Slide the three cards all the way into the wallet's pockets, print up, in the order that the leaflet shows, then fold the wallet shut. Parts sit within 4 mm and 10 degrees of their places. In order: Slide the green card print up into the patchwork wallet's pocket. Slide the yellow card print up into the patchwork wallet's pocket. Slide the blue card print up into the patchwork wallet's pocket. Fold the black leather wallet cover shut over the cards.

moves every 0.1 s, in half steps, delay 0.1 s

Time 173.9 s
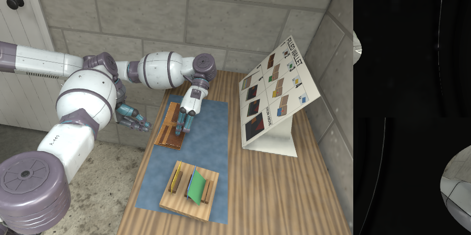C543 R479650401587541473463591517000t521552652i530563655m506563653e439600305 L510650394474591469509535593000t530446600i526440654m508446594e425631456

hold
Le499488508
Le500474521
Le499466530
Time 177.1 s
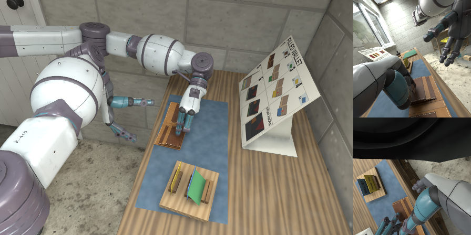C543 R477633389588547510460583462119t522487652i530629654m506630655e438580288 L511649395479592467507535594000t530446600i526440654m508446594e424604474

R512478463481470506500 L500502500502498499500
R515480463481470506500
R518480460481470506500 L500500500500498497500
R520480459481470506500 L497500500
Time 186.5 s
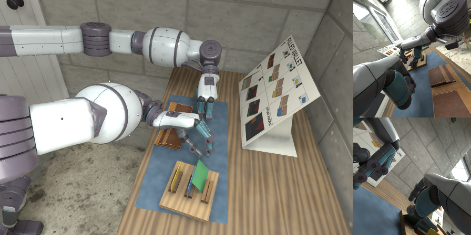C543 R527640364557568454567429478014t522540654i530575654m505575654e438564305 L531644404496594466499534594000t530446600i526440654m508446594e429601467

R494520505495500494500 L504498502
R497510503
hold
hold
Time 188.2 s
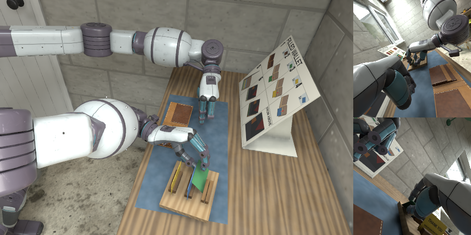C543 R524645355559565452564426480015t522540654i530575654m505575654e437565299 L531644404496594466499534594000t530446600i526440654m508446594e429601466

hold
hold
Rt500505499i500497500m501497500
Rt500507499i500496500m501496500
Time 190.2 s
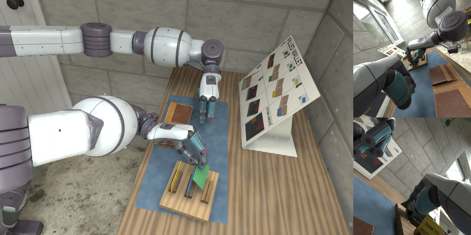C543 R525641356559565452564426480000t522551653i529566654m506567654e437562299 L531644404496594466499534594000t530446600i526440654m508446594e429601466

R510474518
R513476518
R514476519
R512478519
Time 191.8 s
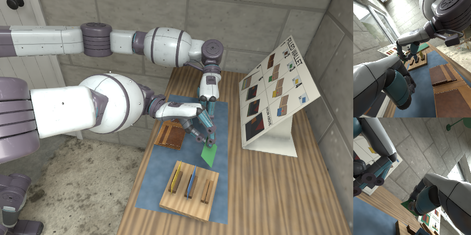C543 R530630366559565452564426479000t522551653i529566654m506567654e437559308 L531644404496594466499534594000t530446600i526440654m508446594e429601466

R497494508509506498500
R496488514513510497500
R493484517517512495500
R492480518522516491500
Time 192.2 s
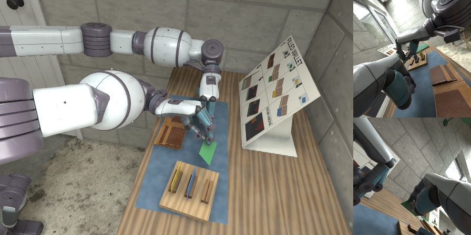C543 R529628369558568454561427469000t522551653i529566654m506567654e437560309 L531644404496594466499534594000t530446600i526440654m508446594e429601466

R490482519526520490500
R489490515527522492500
R489496509527522492500e502510517
R487500506526520490500e499500520 Le502494499
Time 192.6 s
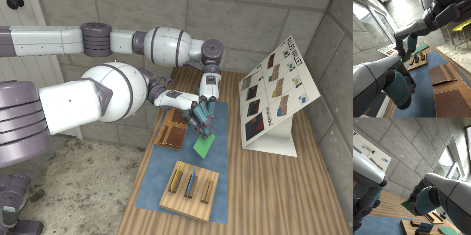C543 R527626372556573459550432447000t522551653i529566654m506567654e438563312 L531644404496594466499534594000t530446600i526440654m508446594e429601466

R486498505526520490500 L500500500
R484498503527522492500
R484502500527522492500e501506507 L500502500
R484502500527520492500e498490510
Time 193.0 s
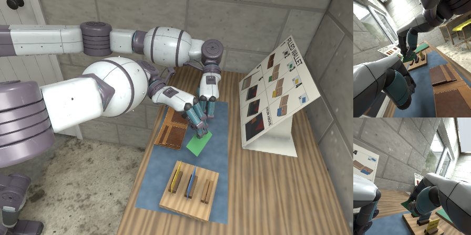C543 R523626373556576467535443426000t522551653i529566654m506567654e438565314 L531644404496594466499534594000t530446600i526440654m508446594e429600466

R483500502527520492500
R480498502527522492500e498494504
R479504500527522492500e498490507
R480500502527522492500e495478507 Le501500502
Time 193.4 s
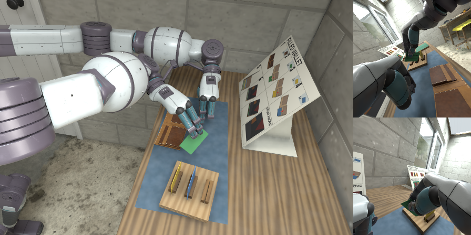C543 R519626374556578473521455413000t522551653i529566654m506567654e437562315 L531644404496594466499534594000t530446600i526440654m508446594e429600466

R480502502527520492500e495480504
R481500503527520492500e494476502
R481500503527520492500e496482501
R481498503529522493500e497488497
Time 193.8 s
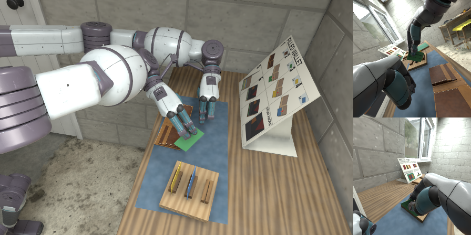C543 R516626375559579481506473404000t522551653i529566654m506567654e436558315 L532643404496594466499534594000t530446600i526440654m508446594e429599466

R481504503527522495500e499496496
R486500505527522492500e496486495
R481506503527520492500
R481504503527520492500e497486487
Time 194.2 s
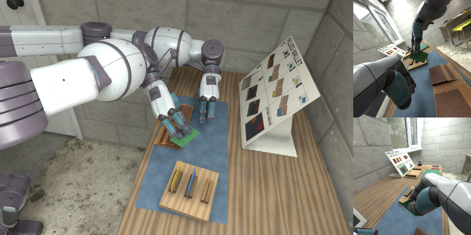C543 R512627376561578488490492401000t522551653i529566654m506567654e436557314 L532644404496594466499534594000t530446600i526440654m508446594e429600466

R483504502529520493500e496482490
R483502505529520493500
R480504504529520493500
R483506505527520492500
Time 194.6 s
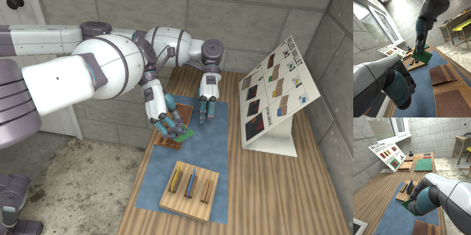C543 R508628377565576495476514404000t522551653i529566654m506567654e436556310 L531644404496594466499534594000t530446600i526440654m508446594e429600466

R484506503527522492500
R484506506527520492500
R483504507527520492500
R480506507529520493500
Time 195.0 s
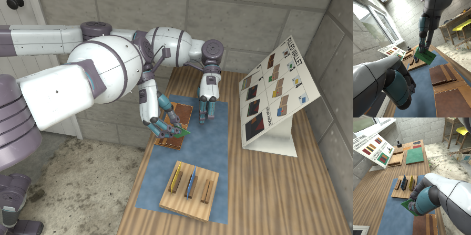C543 R505629378569572499464534413000t522551653i529566654m506567654e437559305 L532644404496594466499534594000t530446600i526440654m508446594e429600466

R478508509529520493500
R481508506527520492500
R483508507527520492500e500512473
R480510510529520491500
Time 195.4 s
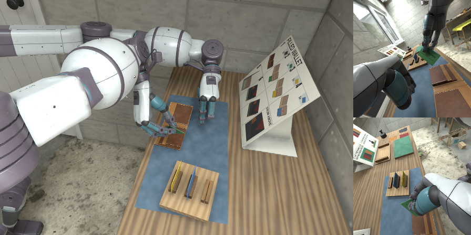C543 R501630380574568503455552428000t522551653i529566654m506567654e437562299 L532644404496594466499534594000t530446600i526440654m508446594e429600466

R478510511529520491500
R478512511529520493500
R479510513529520493500
R479514513527520492500
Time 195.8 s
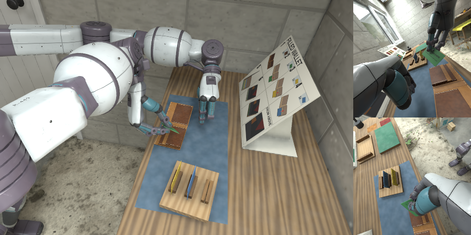C543 R497632382578562505449568447000t522551653i529566654m506567654e437566294 L532644404496594466499534594000t530446600i526440654m508446594e429600466

R478516514527520492500
R478516514527520492500
R476516515529520491500
R478516517529518491500e501540477
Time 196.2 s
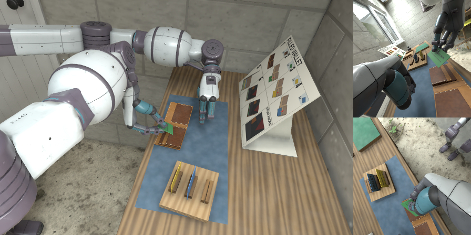C543 R492635386583555504448580470000t522551653i529566654m506567654e437572289 L532644404496594466499534594000t530446600i526440654m508446594e429600466

R478518517530518492500
R478518517529520493500
R479516518527520492500
R480516517525516492500
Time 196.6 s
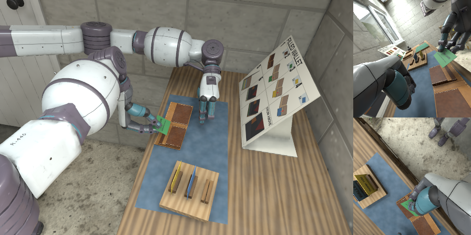C543 R488639389587550502451587494000t522551653i529566654m506567654e437580286 L532644404496594466499534594000t530446600i526440654m508446594e429600466

R482514513520514493500
R487512509514510495500
R491508508510506496500
R495504504
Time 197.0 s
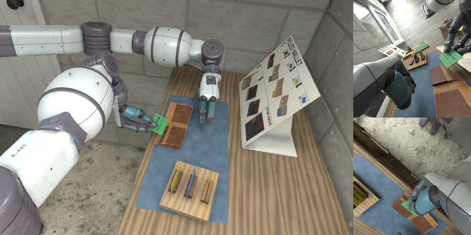C543 R485641391589546501454589508000t522551653i529566654m506567654e437584284 L532644404496594466499534594000t530446600i526440654m508446594e429600466

hold
hold
hold
R498500501 L496500498
R496502501 L492500497
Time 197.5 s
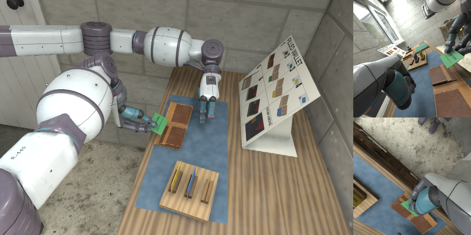C543 R485641392589545501455589508000t522551653i529566654m506567654e437584284 L531644404496594466499534594000t530446600i526440654m508446594e429600467

R493504504500500503500 L486500493
R491506505 L482500492
R490506506 L475502490
R488508505498500501500 L472504490
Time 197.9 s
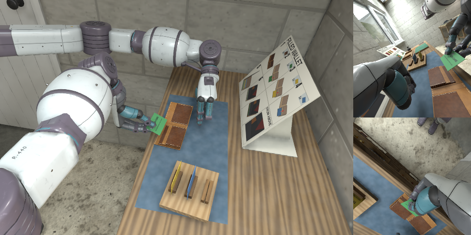C543 R484642392588547501454588508000t522551653i529566654m506567654e437585285 L528644403496594466499534594000t530446600i526440654m508446594e426601471

R488510505 L470502487
R488510505500500503500 L468502488
R491512505500500503500 L470502487e481500530
R493512504 L470502487
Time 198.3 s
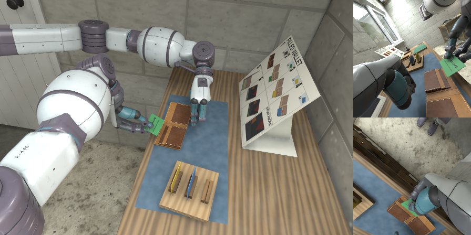C543 R481644394588548501452588508000t522551653i529566654m506567654e438586286 L522645400496594466499534594000t530446600i526440654m508446594e422602478

R497516503497502503500 L470502487
R498516501 L468508488
R498518501500500503500 L470512487
R499518498 L473514487
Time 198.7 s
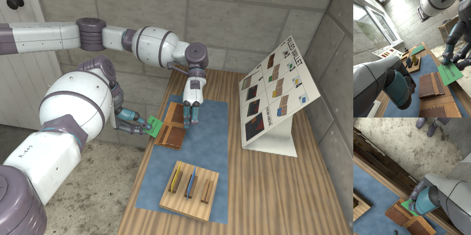C543 R480647394587549500451587507000t522551653i529566654m506567654e438588287 L516646397496594466499534594000t530446600i526440654m508446594e419603483

R502516499 L477516489
R503512500 L481514490
R501508502 L488512495e494500508
R500506500 L492508497
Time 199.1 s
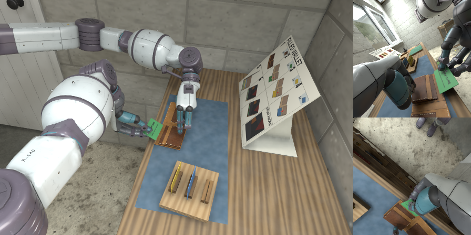C543 R481650394587550500451587507000t522551653i529566654m506567654e438589287 L511649395496594466499534594000t530446600i526440654m508446594e417605486

R500502500
hold
hold
hold
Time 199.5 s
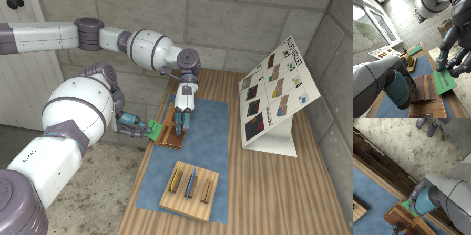C543 R481650394587550500451587507000t522551653i529566654m506567654e438590287 L510649395496594466499534594000t530446600i526440654m508446594e416604486

L500502500
R502502499
R503504497502498499500 L500504500
R503504497
R502504499 L502504499
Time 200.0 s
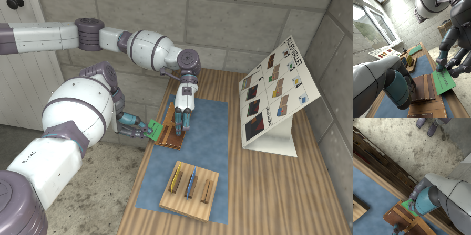C543 R481651394587549501451587508000t522551653i529566654m506567654e438590286 L510650395496594466499534594000t530446600i526440654m508446594e416605486

R503504500501498502500
R504504499 L500502500
R504504499500498500500
R504504499
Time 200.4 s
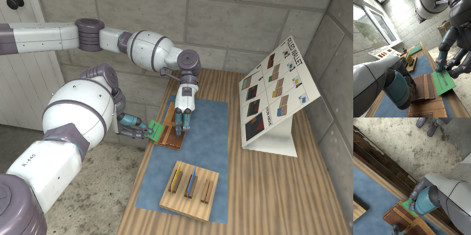C543 R482652394587550502450587508000t522551653i529566654m506567654e437591286 L511650395496594466499534594000t530446600i526440654m508446594e417605486

R504504499
R504504499
R503502497
R505500496
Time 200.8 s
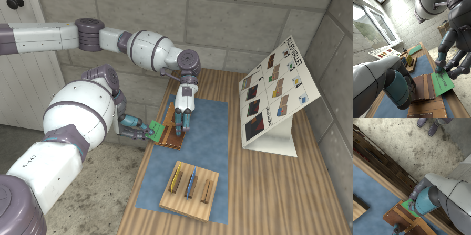C543 R482652393587549503451587507000t522551653i529566654m506567654e437591285 L511650395496594466499534594000t530446600i526440654m508446594e417605486

R506500498
R506500498
R504502499
R504500499
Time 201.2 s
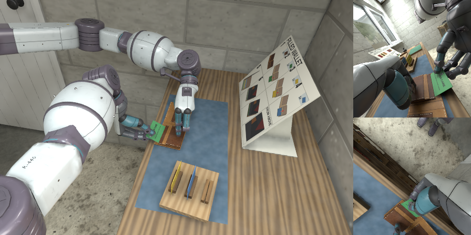C543 R483652393587549503451587507000t522551653i529566654m506567654e437591285 L511650395496594466499534594000t530446600i526440654m508446594e417605486

hold
R503500500
hold
hold
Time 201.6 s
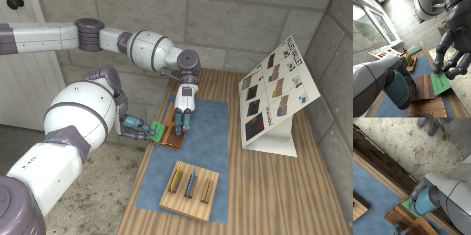C543 R484652393587549503451587507000t522551653i529566654m506567654e437591285 L511650395496594466499534594000t530446600i526440654m508446594e417605486

hold
L498498501
L497496503
L495492504
L490490504
L484492506
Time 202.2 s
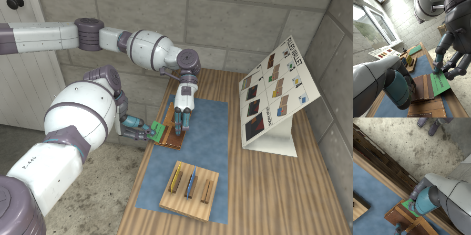C543 R484652393587549503451587507000t522551653i529566654m506567654e437591285 L510649395496594466499534594000t530446600i526440654m508446594e416604487

L478496506
L478498509
L477500507
L478500506
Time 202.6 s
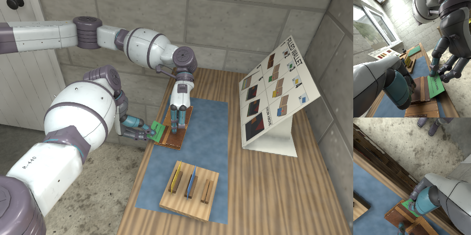C543 R484652393587549503451587507000t522551653i529566654m506567654e437591285 L506648397496594466499534594000t530446600i526440654m508446594e412604491

L478502506e485494519
Re500494500 L478500506
L477500507
L477500507
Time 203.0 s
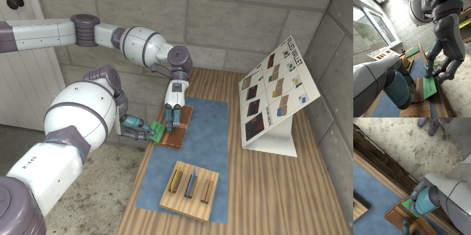C543 R484652393587549503451587507000t522551653i529566654m506567654e437590285 L501648398496594466499534594000t530446600i526440654m508446594e409603495

Rt504524490 L475502508
L475502508
L478504509
L483508505
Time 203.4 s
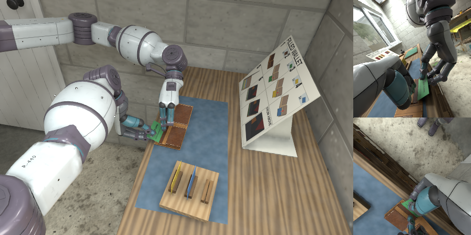C543 R484652393587549503451587507000t522551653i529566654m506566654e437590285 L496649400496594466499534594000t530446600i526440654m508446594e405604499

L490512504
L497512503
L498510501
L500506500
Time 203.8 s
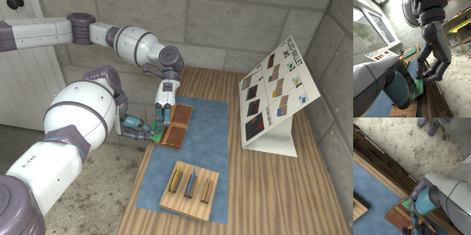C543 R484652393587549503451587507000t522551653i529566654m506566654e437590285 L494651400496594466499534594000t530446600i526440654m508446594e404605500

hold
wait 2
Rt502512496i500491497m500496498
R503498500t500499500i500499500m500499500 L500502500
Ri500501500m500501500
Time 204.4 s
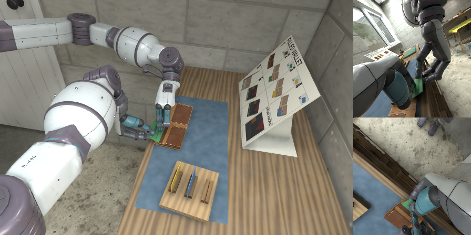C543 R484652393587549503451587507000t522550653i530567654m506567654e437590285 L494651400496594466499534594000t530446600i526440654m508446594e404605500

L498502501
R498498501t500500499i500501500m500501500 Li500501500
R494498502t500499500m500502500 L497504500
R491498502t500499500i500501500
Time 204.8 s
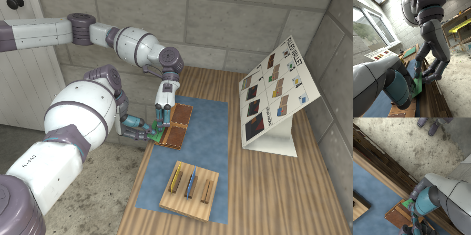C543 R484652393587549503451587507000t522549653i530569655m506569654e437590285 L494651400496594466499534594000t530445600i526439654m508446594e404605500

R490500504i500500499 L500506500
R490500504 L500506500i500502499
R488500505m500500499 L498506501
R487500503 L498506501i500503499
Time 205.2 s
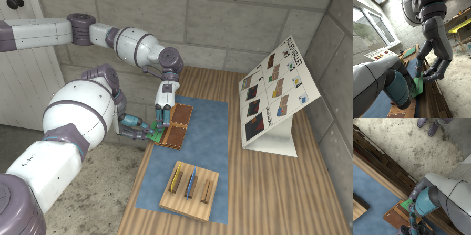C543 R482652394587549503451587507002t522548653i530570654m506570654e437590286 L494652400496594466499534594000t530445600i526440654m508446594e404606500

R487500503i499499499 L500508500
R489500502i499498499m500499500
R489500502 L500508500i500502499
R489500502i500497499m500499500 L500508500
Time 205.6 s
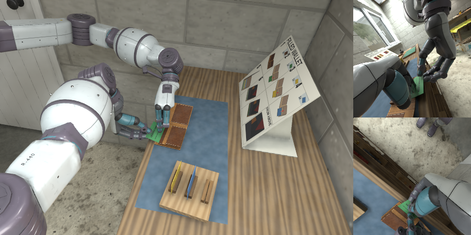C543 R479652394587549503451587507002t522548653i529571654m506570654e437590286 L494652400496594466499534594000t530445600i526441654m508446594e404606500

R489500502 Li500503499
R491500502i500497499 L503506500
R491502502t500499500i501500500 L504500499
Rt500498500i501502501m500501501 L504500499i500499500
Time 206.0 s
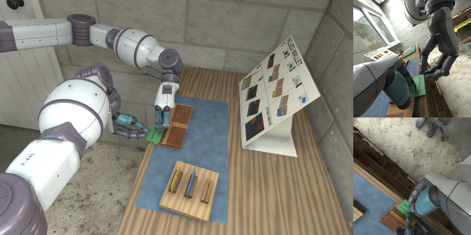C543 R477652395587549503451587507001t522548653i529568653m506569653e438591286 L494653400496594466499534594000t530445600i526441653m508446594e404606500

R497500500 L504500499
L504500499
Li500501500
Li500500501
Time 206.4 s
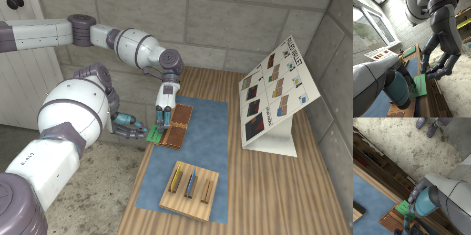C543 R477652395587549503451587507004t521546653i530570654m506570654e438591286 L495653400496594466499534594000t530445600i526441653m508446594e405606499

Li500502500
Li500500499
Li499500500
Ri500501501 Li499497501
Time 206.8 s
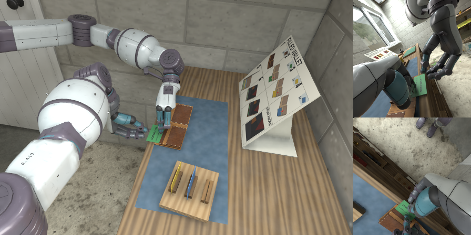C543 R477652395587549503451587507004t521546653i530570654m506570654e438591286 L495653400496594466499534594000t530445600i526441653m508446594e405606499

Rt517506500i501517503m500507503 Li500500501
Rt546524490i503554499m499539508
Rt558544472i505580484m499574501
Rt541558454i506582464m500595476 Li500499501
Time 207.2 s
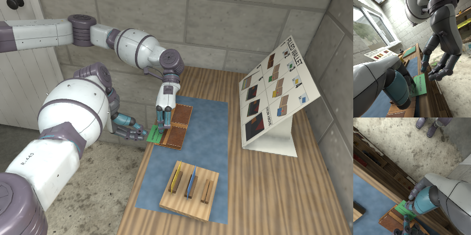C543 R477652395587549503451587507022t556560649i532609657m505597662e438591286 L495653400496594466499534594000t530445600i526440653m508446594e405606499

Rt505559449i504550469m501576464 Li499497501
Rt490538466i502522480 Li500501500
Rt490516486i500502498m501509492
Rt497500501i496485514m500489509
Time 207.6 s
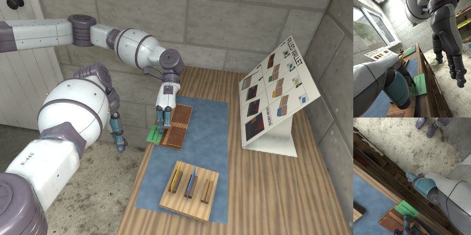C543 R477652395587549502451587507035t577625593i537675623m506687629e438591286 L495653400496594466499534594000t530445600i526439654m508446594e405606499

Rt497483512i489450532m499442527
Rt487466516i489414531m500391504
Rt473452509i495408514m503390456
Rt461447497i499441500m503435443
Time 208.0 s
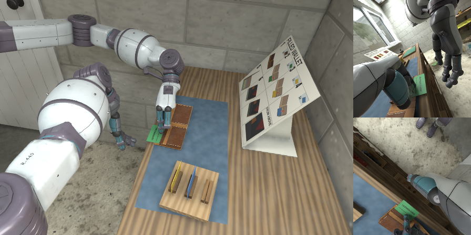C543 R477652395587549503451587507000t566601609i525605659m505593648e438591286 L495653400496594466499534594000t530445600i526440654m508446594e405606499

Rt471463491i500476496
Rt483481493
Rt491496493i500498499m501500493
Rt497498497i501494498
